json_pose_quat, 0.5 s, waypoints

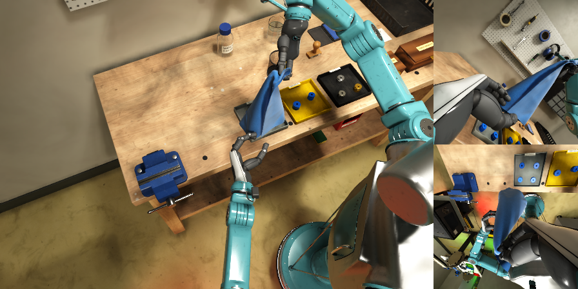R 464 -194 1315, -7 100 0, -17 -1 -99, 0, tips 11 42 124, 22 47 125, 2 51 126. L 468 -95 1120, -38 -92 0, -92 38 0, 30, tips 15 -25 124, 21 -69 126, 4 -69 125. Camera 406 324 1919, 19 -41 -89, -93 -37 -3
{"right": {"position": [0.464, -0.194, 1.315], "rotation": [0.703, -0.705, 0.036, 0.085], "gripper": 0.000, "thumb": [0.011, 0.042, 0.124], "index": [0.022, 0.047, 0.125], "middle": [0.002, 0.051, 0.126]}, "left": {"position": [0.468, -0.095, 1.120], "rotation": [0.589, 0.392, -0.587, 0.393], "gripper": 0.030, "thumb": [0.015, -0.025, 0.124], "index": [0.021, -0.069, 0.126], "middle": [0.004, -0.069, 0.125]}}

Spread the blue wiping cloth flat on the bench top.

{"right": {"thumb": [0.021, 0.077, 0.104], "index": [0.018, 0.023, 0.111], "middle": [0.005, 0.036, 0.118]}, "left": {"thumb": [0.015, -0.024, 0.124], "index": [0.021, -0.069, 0.125], "middle": [0.004, -0.069, 0.126]}}
